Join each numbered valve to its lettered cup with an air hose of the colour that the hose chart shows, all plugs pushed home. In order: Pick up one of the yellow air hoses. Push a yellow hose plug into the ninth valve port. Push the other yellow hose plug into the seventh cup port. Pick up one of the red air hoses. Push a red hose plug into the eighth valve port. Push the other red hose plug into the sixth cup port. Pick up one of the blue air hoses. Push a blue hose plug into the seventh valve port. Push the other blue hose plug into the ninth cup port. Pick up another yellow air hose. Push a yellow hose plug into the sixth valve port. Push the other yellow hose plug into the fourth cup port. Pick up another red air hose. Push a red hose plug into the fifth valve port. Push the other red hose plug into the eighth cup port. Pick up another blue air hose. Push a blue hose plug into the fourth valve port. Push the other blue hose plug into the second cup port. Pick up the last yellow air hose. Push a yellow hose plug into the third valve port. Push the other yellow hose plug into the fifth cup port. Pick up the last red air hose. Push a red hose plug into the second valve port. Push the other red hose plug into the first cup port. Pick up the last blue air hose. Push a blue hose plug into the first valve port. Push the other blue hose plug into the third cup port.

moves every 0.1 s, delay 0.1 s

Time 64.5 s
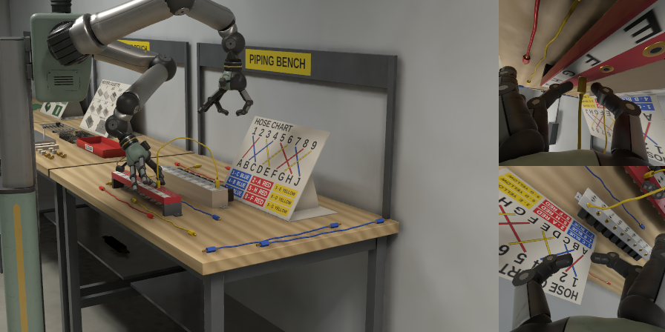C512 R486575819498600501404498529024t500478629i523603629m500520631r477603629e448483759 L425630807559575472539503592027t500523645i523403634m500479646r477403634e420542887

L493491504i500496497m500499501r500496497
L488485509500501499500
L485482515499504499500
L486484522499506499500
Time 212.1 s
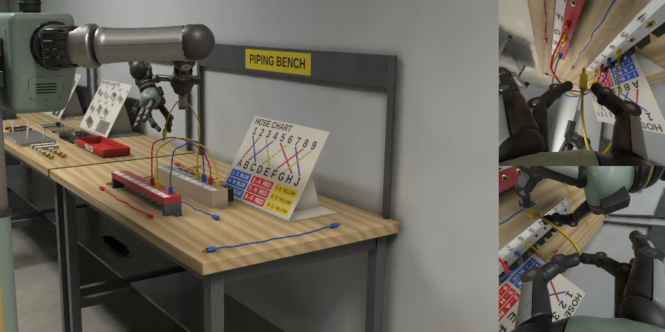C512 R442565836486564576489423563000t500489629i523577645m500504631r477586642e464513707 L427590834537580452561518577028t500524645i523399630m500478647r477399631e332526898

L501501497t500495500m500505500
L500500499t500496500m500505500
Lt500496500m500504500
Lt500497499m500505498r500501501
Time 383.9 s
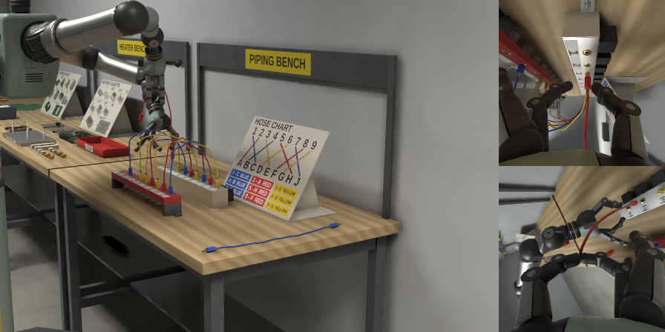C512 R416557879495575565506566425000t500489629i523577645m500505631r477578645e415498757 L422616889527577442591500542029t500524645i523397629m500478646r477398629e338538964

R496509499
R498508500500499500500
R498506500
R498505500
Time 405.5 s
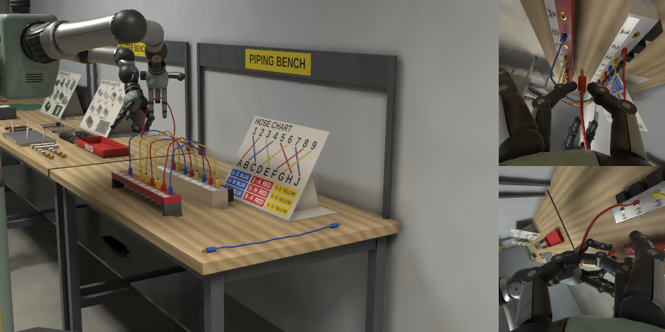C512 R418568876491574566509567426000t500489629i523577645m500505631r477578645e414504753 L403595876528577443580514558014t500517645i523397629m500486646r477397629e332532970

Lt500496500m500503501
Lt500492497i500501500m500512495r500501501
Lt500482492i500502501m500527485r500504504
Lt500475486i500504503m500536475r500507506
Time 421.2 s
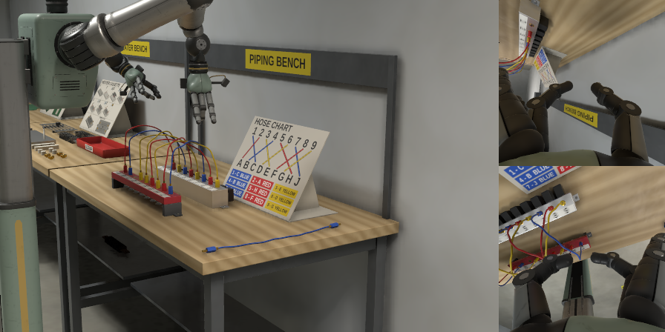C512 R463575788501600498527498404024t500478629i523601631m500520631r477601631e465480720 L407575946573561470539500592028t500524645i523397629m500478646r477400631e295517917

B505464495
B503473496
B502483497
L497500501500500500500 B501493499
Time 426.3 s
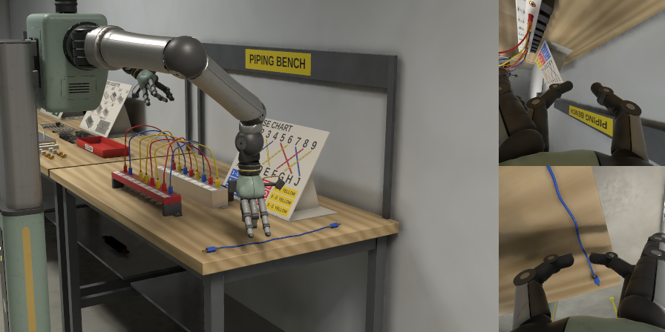C512 R501637705500600497525497403021t500480629i523599633m500518630r477599633e463520661 L419575931572562468540500592028t500524645i523397629m500478646r477400631e308517903

R499525499t500499500i500503497m500499500r500504497e505515508
R499518499t500500501i500504496m500501501
R500511500t500501501m500500501
R500506500t500505501m500496501
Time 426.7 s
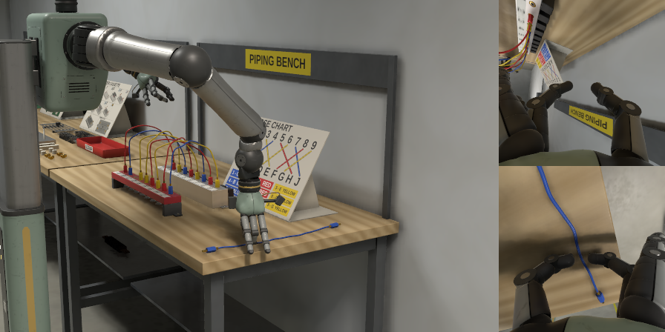C512 R501648705501600497524497403019t500480629i523598633m500516630r477602630e465526665 L419575931572562468540500592028t500524645i523397629m500478646r477400631e308517903

R499504499
Rt500504501m500495500
R500504497t500503501m500495500
R500504496m500495500
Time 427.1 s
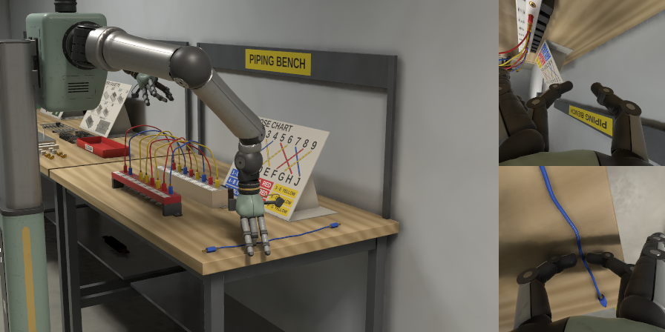C512 R501649706501600498525497403009t500485628i523598633m500512630r477601631e465526665 L419575931572561468540500592028t500524645i523397629m500478646r477400631e308517903

Rt500502501m500496500
Rt500503501m500496501
Rm500496501
Rt500503501m500496501
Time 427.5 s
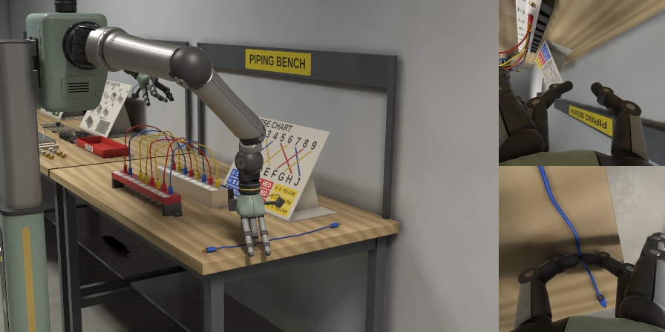C512 R501649706501600498525497403003t500487628i523598633m500507630r477601631e465526665 L419575931572561468540500592028t500524645i523397629m500478646r477400631e308517903

Rt500503501m500496501
Rt500503501m500496501
Rt500499501m500499500
R498502498t500501499i500503497m500496498r500500499
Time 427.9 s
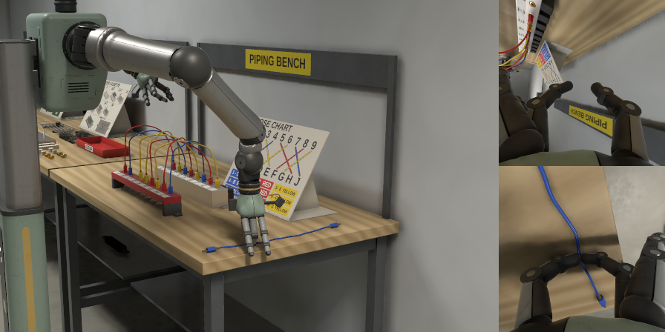C512 R501649706502600498524497403000t500489628i523598633m500505631r477601631e465526665 L419575931572561468540500592028t500524645i523397629m500478646r477400631e308517903

R499498498500500501500t500503498i500499500m500493496r500497503
R499488500501500501500i500496503r500494505
R501476503502500500500i500495503r500493505
R503464506503500501500i500497502r500493505
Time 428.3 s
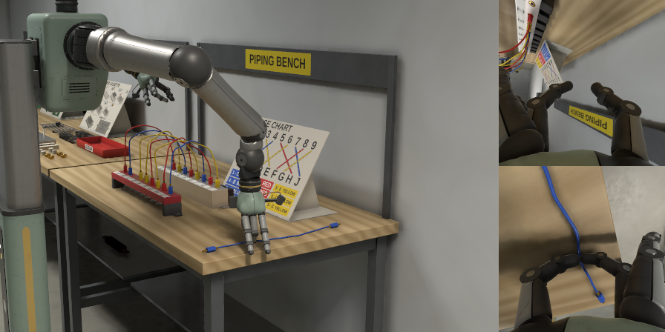C512 R501646706501600498524498403000t500488628i523593637m500505630r477596635e465525664 L420575931572562468540500592028t500524645i523397629m500478646r477400631e308517903

R504456508504500501500i500499501r500494504
R506452511505500501500r500493504
R508451512506500502500i500501499r500494504
R512452513507500503500r500494503
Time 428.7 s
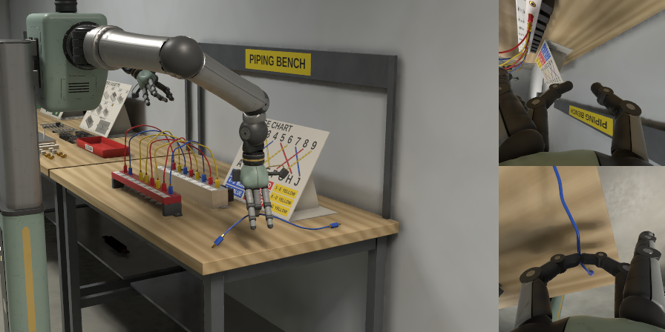C512 R504626710500600505525505403000t500488628i523589640m500505631r477588640e461520659 L419575931572561468540500592028t500524645i523397629m500478646r477400631e308517903

R516453513508500503500r500495503
R522456515510500503500i500497502
R526458516511500503500i500496502r500497501
R529461518512500503500e512487514
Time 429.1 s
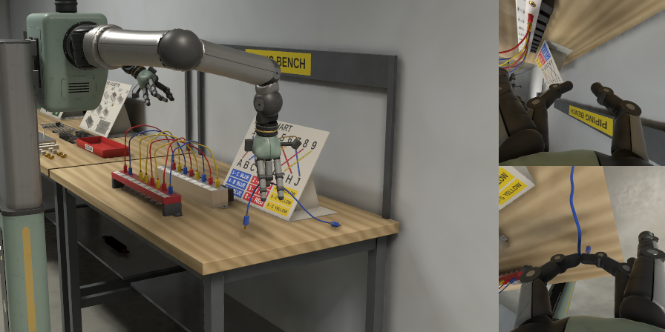C512 R512606717496598519524519405000t500488628i523587641m500505631r477582644e460516658 L419575931572562468540500592028t500524645i523397629m500478646r477400631e308517903

R531465520511501503500
R535467522510502502500i500497501r500497501
R536472524510502502500i500496502e522489532
R538476525510502502500i500496502e523487536
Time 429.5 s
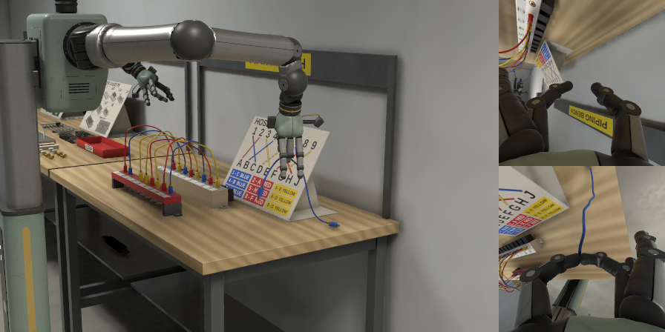C512 R526591727492594534521535409000t500489628i523583643m500505631r477579644e466511666 L419575931572562468540500592028t500524645i523397629m500478646r477400631e308517903

R539478525509503502500i500496502e523487540
R540479526510504502500e523491545
R539481526510504501500e521495549
R535484522510504501500 L499499499
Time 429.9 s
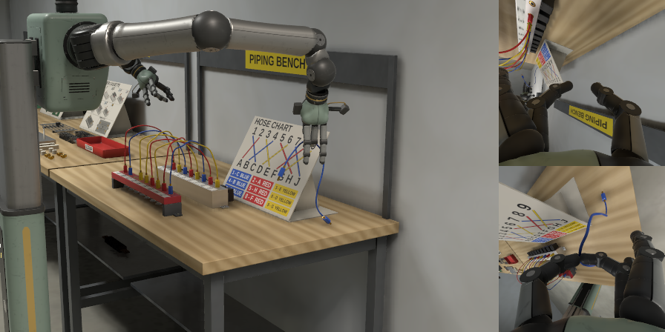C512 R544581739491587549515550415000t500489628i523579645m500505631r477578645e476505683 L419575931572562469540500592028t500524645i523397629m500478646r477400631e308517903

R528487518510504501500i500499500
R520491513508504501500
R511494507506502500500
R504496502
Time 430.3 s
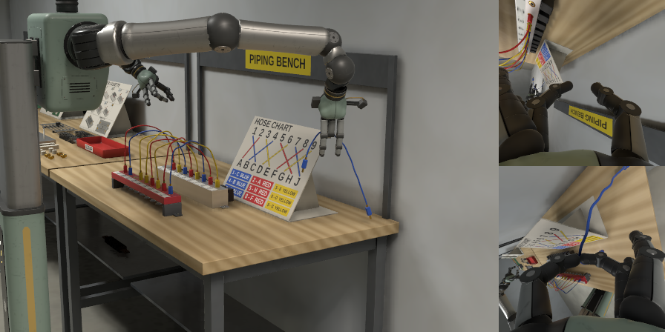C512 R556577747492580560510560421000t500489628i523577645m500505631r477578645e482507701 L420575931572562468540500592028t500524645i523397629m500478646r477400631e308517903

hold
R499500498500501500500
R499500499
hold
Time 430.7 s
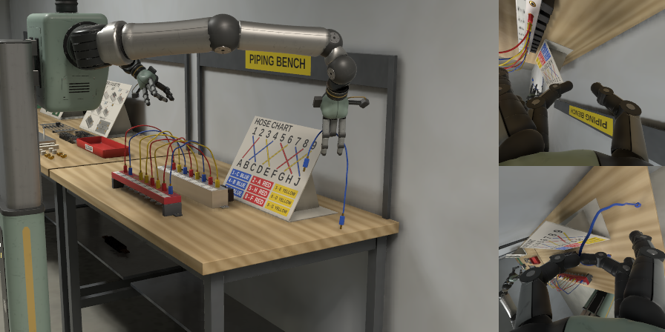C512 R556576747492579561510562422000t500489628i523577645m500505631r477578645e482507703 L419575931572562468540500592028t500524645i523397629m500478646r477400631e308517903

hold
hold
hold
hold
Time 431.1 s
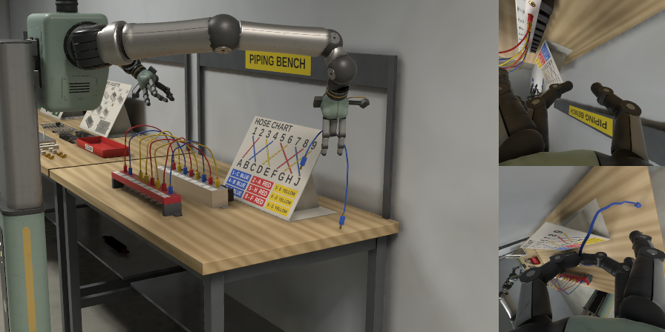C512 R557576747492579561510561422000t500489628i523577645m500505631r477578645e482507703 L419575931572562468540500592028t500524645i523397629m500478646r477400631e308517903

hold
hold
hold
hold
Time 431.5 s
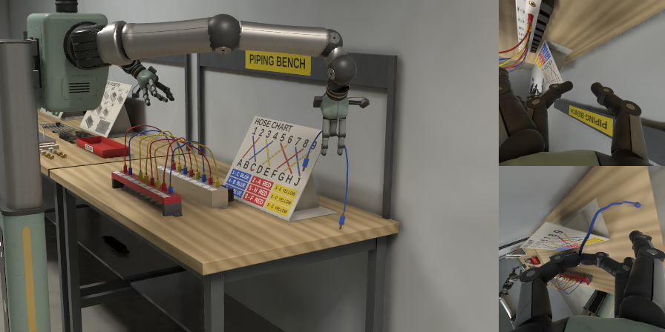C512 R557576747492579561510561422000t500489628i523577645m500505631r477578645e482507703 L419575931572562468540500592028t500524645i523397629m500478646r477400631e308517903

hold
hold
hold
hold
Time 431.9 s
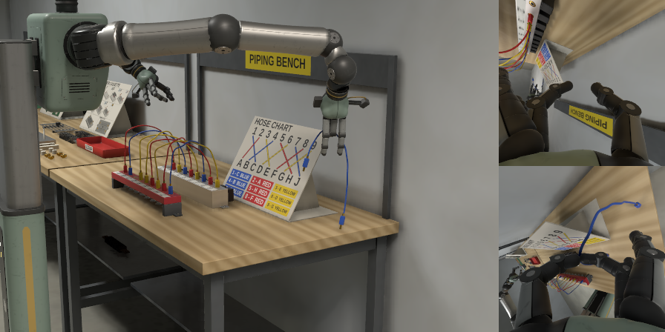C512 R557576747492579561510561422000t500489628i523577645m500505631r477578645e482507703 L419575931572562468540500592028t500524645i523397629m500478646r477400631e308517903

hold
hold
hold
hold
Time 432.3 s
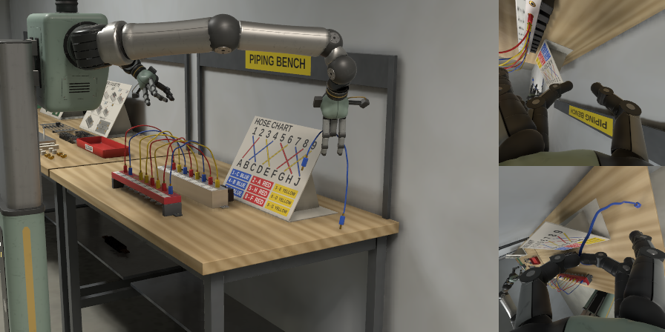C512 R557576747492579561510561422000t500489628i523577645m500505631r477578645e482507703 L419575931572562468540500592028t500524645i523397629m500478646r477400631e308517903

hold
hold
hold
hold
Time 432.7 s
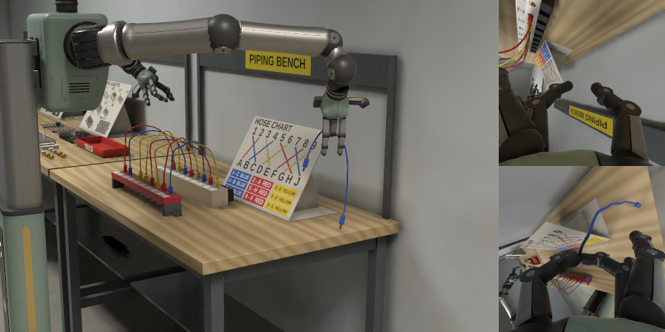C512 R557576747492579561510561422000t500489628i523577645m500505631r477578645e482507703 L419575931572562468540500592028t500524645i523397629m500478646r477400631e308517903

hold
hold
hold
hold
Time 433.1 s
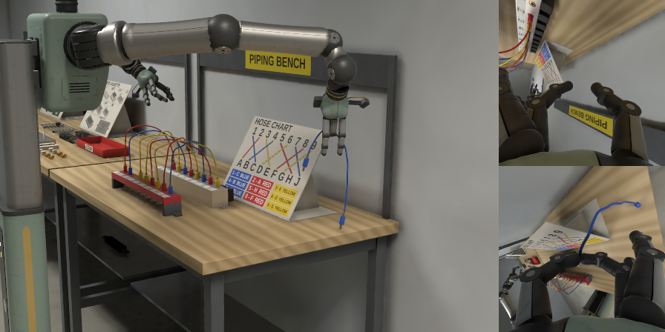C512 R557576747492579561510561422000t500489628i523577645m500505631r477578645e482507703 L419575931572562468540500592028t500524645i523397629m500478646r477400631e308517903

hold
hold
hold
hold
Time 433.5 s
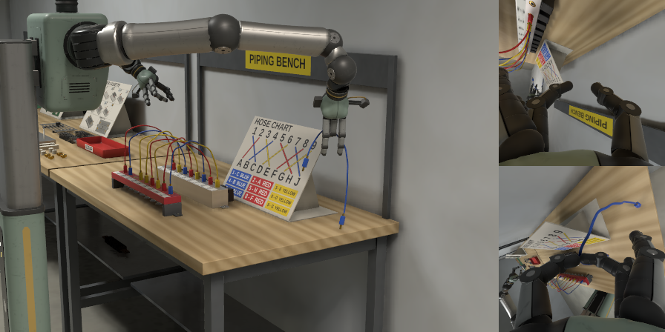C512 R557576747492579561510561422000t500489628i523577645m500505631r477578645e482507703 L419575931572562468540500592028t500524645i523397629m500478646r477400631e308517903

hold
hold
hold
hold
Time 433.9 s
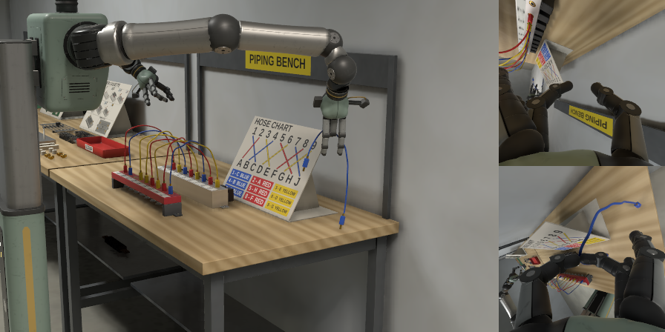C512 R557576747492579561510561422000t500489628i523577645m500505631r477578645e482507703 L419575931572562468540500592028t500524645i523397629m500478646r477400631e308517903

hold
hold
hold
hold
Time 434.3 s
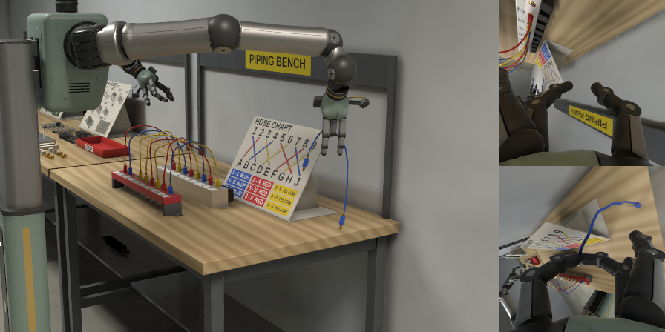C512 R557576747492579561510561422000t500489628i523577645m500505631r477578645e482507703 L419575931572562468540500592028t500524645i523397629m500478646r477400631e308517903

hold
R498498499
R498496499
R498493499
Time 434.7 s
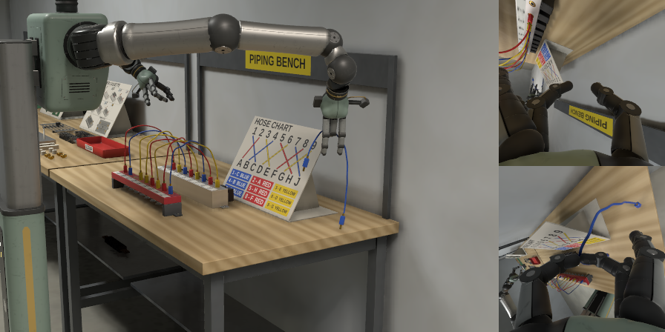C512 R557576747492579561510561422000t500489628i523577645m500505631r477578645e482507703 L419575931572562468540500592028t500524645i523397629m500478646r477400631e308517903

R498490499
R497487499
R496484500
R493481502
